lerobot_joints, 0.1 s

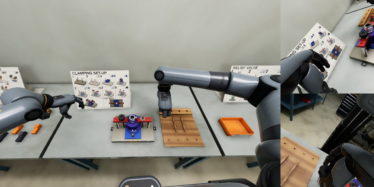R joints 69 59 -74 107 111 -96 -108, 456 -173 184, 11 -10 -99, -98 14 -12, 29, tips 16 22 123, 25 68 124, 6 68 124, -14 42 57. L joints -26 93 11 132 79 -40 7, 460 321 223, 0 0 -100, -85 53 0, 57, tips 17 -10 124, 27 -84 125, 6 -84 125, -13 -40 67. Torso joints 792. Base. Head -4 47. Camera 130 -5 689, 68 -4 -73, -6 -100 0
{"right_j1.pos": 69.4, "right_j2.pos": 59.2, "right_j3.pos": -73.8, "right_j4.pos": 107.4, "right_j5.pos": 110.8, "right_j6.pos": -95.8, "right_j7.pos": -108.5, "right_grip.pos": 30, "right_thumb_x.pos": 16.3, "right_thumb_y.pos": 22.3, "right_thumb_z.pos": 123.2, "right_index_x.pos": 25.4, "right_index_y.pos": 68.1, "right_index_z.pos": 124.2, "right_middle_x.pos": 5.6, "right_middle_y.pos": 68.1, "right_middle_z.pos": 124.3, "right_ring_x.pos": -13.5, "right_ring_y.pos": 42.4, "right_ring_z.pos": 56.6, "left_j1.pos": -26.4, "left_j2.pos": 93.1, "left_j3.pos": 11.2, "left_j4.pos": 132.4, "left_j5.pos": 79.4, "left_j6.pos": -39.9, "left_j7.pos": 7.1, "left_grip.pos": 60, "left_thumb_x.pos": 16.6, "left_thumb_y.pos": -9.9, "left_thumb_z.pos": 123.8, "left_index_x.pos": 26.9, "left_index_y.pos": -83.7, "left_index_z.pos": 124.8, "left_middle_x.pos": 5.6, "left_middle_y.pos": -83.7, "left_middle_z.pos": 124.8, "left_ring_x.pos": -13.1, "left_ring_y.pos": -40.0, "left_ring_z.pos": 66.7, "t1.pos": 792.2, "forward.pos": 0.0, "left.pos": 0.0, "turn_left.pos": 0.0, "pan.pos": -3.7, "tilt.pos": 46.9}

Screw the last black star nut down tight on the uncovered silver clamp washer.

{"right_j1.pos": 72.0, "right_j2.pos": 53.4, "right_j3.pos": -74.6, "right_j4.pos": 109.6, "right_j5.pos": 107.5, "right_j6.pos": -100.4, "right_j7.pos": -113.5, "right_grip.pos": 15, "right_thumb_x.pos": 18.8, "right_thumb_y.pos": 45.4, "right_thumb_z.pos": 117.0, "right_index_x.pos": 24.5, "right_index_y.pos": 57.1, "right_index_z.pos": 121.3, "right_middle_x.pos": 5.6, "right_middle_y.pos": 56.6, "right_middle_z.pos": 120.3, "right_ring_x.pos": -13.4, "right_ring_y.pos": 42.4, "right_ring_z.pos": 56.6, "left_j1.pos": -26.5, "left_j2.pos": 93.0, "left_j3.pos": 11.3, "left_j4.pos": 132.4, "left_j5.pos": 79.5, "left_j6.pos": -39.9, "left_j7.pos": 6.9, "left_grip.pos": 60, "left_thumb_x.pos": 16.7, "left_thumb_y.pos": -9.4, "left_thumb_z.pos": 123.8, "left_index_x.pos": 26.8, "left_index_y.pos": -83.9, "left_index_z.pos": 124.8, "left_middle_x.pos": 5.6, "left_middle_y.pos": -84.2, "left_middle_z.pos": 124.8, "left_ring_x.pos": -13.1, "left_ring_y.pos": -39.9, "left_ring_z.pos": 66.8, "t1.pos": 792.0, "forward.pos": 0.0, "left.pos": 0.0, "turn_left.pos": 0.0, "pan.pos": -3.7, "tilt.pos": 46.9}
